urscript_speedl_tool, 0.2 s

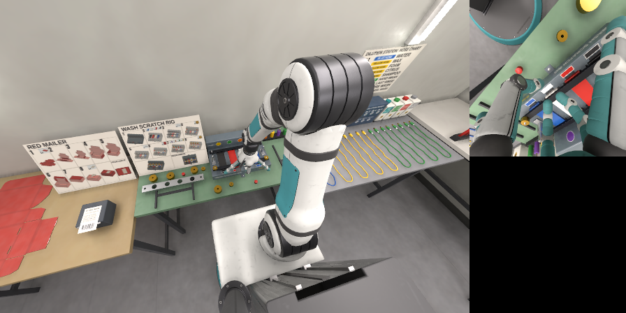R 62 719 450, -4 100 6, -10 -7 99, 30, tips 0 -23 147, 113 -37 129, 14 19 147, -13 19 146, -113 -37 129. Base. Head -14 54. Camera 837, 0 81 58, 100 0 0

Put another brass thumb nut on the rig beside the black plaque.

speedl(in_tool([0.076, -0.050, 0.007, -0.04, 0.01, -0.57]), a=5)
rq_move(206)
set_thumb([0.000, 0.000, 0.000])
set_index([0.000, 0.000, 0.000])
set_middle([0.000, 0.000, 0.000])
set_ring([0.000, 0.000, 0.000])
set_little([0.000, 0.000, 0.000])
set_base([0.000, 0.000, 0.00])
set_head([0.00, 0.00])
